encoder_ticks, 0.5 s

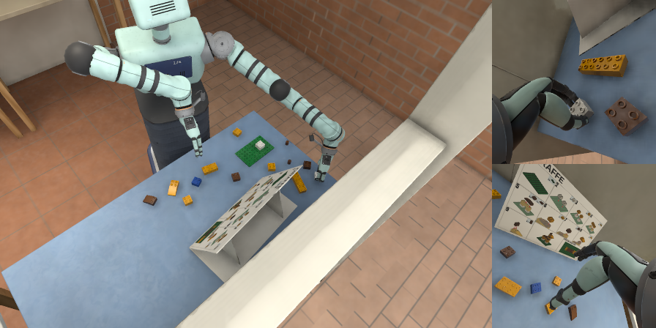R joints 142 41 -110 113 -116 71 -97, 484 3 246, 0 0 -100, 100 0 0, 81, tips 13 -10 103, 18 89 104, 3 89 105. L joints 60 50 -9 30 97 -78 -37, 648 485 20, 0 0 -100, -87 50 0, 27, tips 13 -18 105, 17 -58 106, 3 -57 105. Torso joints 180. Camera 1169 -124 1156, -50 24 -83, 36 93 6
3665,2517,797,3337,730,2860,949,81,13,-10,103,18,89,104,3,89,105,2726,2613,1942,2391,3155,1164,1625,27,13,-18,105,17,-58,106,3,-57,105,180

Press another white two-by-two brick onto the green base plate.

3666,2518,797,3337,730,2860,949,81,13,-10,103,18,89,104,3,89,105,2711,2639,1945,2466,3165,1125,1695,11,14,-36,100,17,-47,103,4,-50,103,180
